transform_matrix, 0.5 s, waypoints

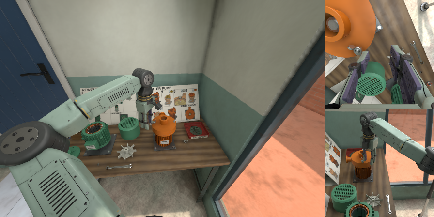R 694 -16 210, 0 0 -100, -79 61 0, 42. Base. Camera 243 -16 599, 82 -15 -56, -18 -98 0
matrix: -0.613 -0.790 -0.001 0.694 -0.790 0.613 0.001 -0.016 0.000 0.001 -1.000 0.210; gripper: 0.042
base: 0.000 0.000 0.000

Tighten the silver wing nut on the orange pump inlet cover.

matrix: -0.391 -0.920 -0.004 0.729 -0.920 0.391 -0.001 -0.049 0.002 0.003 -1.000 0.222; gripper: 0.034
